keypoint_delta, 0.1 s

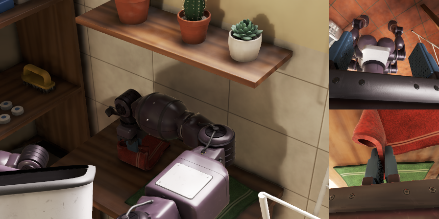R -120 1104 1369, 4 100 4, 53 -6 85, 7. L -359 1086 1074, 0 100 0, 99 0 12, 94. Camera 1988, -1 57 82, 100 2 0

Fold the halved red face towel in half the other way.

R521495532496499496491501488 L500500500500501500500501500
